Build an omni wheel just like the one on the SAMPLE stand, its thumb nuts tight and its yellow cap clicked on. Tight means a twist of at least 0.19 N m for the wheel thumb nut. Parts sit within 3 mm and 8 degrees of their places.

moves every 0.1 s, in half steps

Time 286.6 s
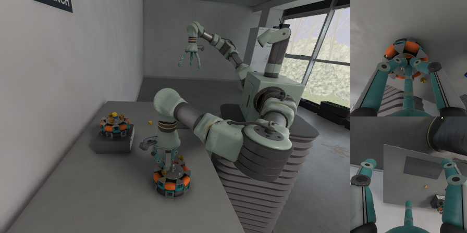C524 R528536566500600500480500402142t500418647i571541647m429541647e592504573 L495602367500600500409500542005t500511646i509493646m492495646e544547317

L504508498500652500500m497496502
L504508498499652498500i503501502m496496502
L504508498499652498500t500501500
L504508498499654498500m496496502
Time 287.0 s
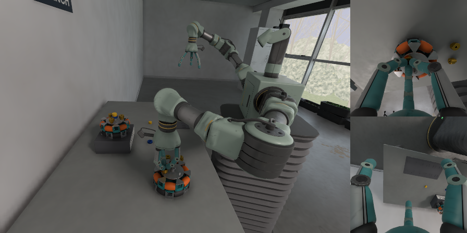C524 R528536566500600500480500402142t500418647i571541647m429541647e592504573 L495602367499600499475501597005t500510646i509493646m491495646e544545317

L504508500499654498500
L504508500501652497500m496496502
L504508498501652497500i504502502
L504508498501652497500i505502502
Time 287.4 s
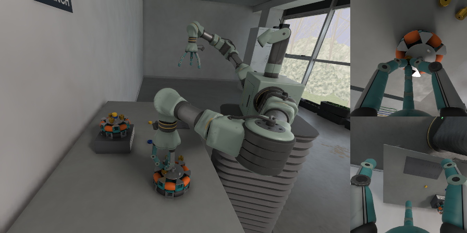C524 R527536566500600500480500402142t500418647i571541647m429541647e592504573 L495602367499600500559501580006t500512646i508493646m490494646e544543317

L504508498499652498500
L504508498499644498500i506502502e497484504
L504508498499604498500i506503502
Li507503502
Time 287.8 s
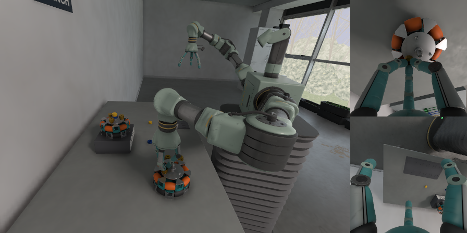C524 R528536566500600500480500402142t500418647i571541647m429541647e592504573 L495602367499600500599501512007t500512646i508493646m489495646e544541317

Lt500499500m498495502
Li508504502
Lm499495502
L504506498i509505502
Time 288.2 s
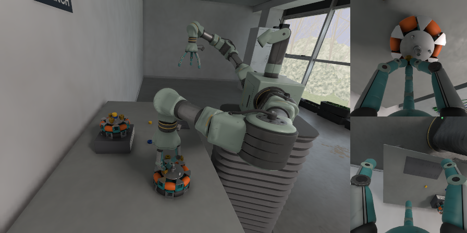C524 R528536566500600500480500402142t500418647i571541647m429541647e592504573 L495602367499600500600501505007t500512647i508493646m489495647e544541317

L504490500m499495502
L504474500
L504462500t500499500m499496502
L504460500i497498499m501502499
